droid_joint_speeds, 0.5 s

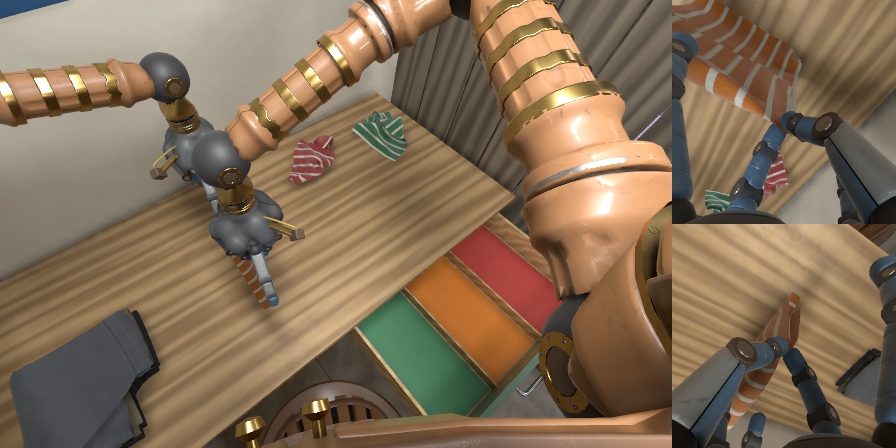R joints 15 103 -113 121 90 -63 8, 474 56 1102, 0 0 -100, -11 99 0, 0, tips 0 -7 179, 115 0 177, 0 12 180, -115 0 177. L joints 35 95 -106 99 92 -74 -21, 692 137 1105, -1 0 -100, -11 99 0, 0, tips 0 9 180, 115 0 177, 0 -10 181, -115 0 177. Torso joints 505. Base. Head -15 57. Camera 107 -17 1736, 52 -14 -84, -26 -97 0

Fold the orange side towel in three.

[0.14, -0.07, -0.16, 0.01, -0.16, 0.10, -0.09, 1.00, 0.000, 0.000, 0.000, 0.000, 0.000, 0.000, 0.000, 0.000, 0.000, 0.000, 0.000, 0.000, -0.21, -0.12, -0.08, -0.20, -0.07, 0.06, 0.03, 1.00, 0.000, 0.000, 0.000, 0.000, 0.000, 0.000, 0.000, 0.000, 0.000, 0.000, 0.000, 0.000, 0.007, 0.000, 0.000, 0.000, 0.00, 0.00]
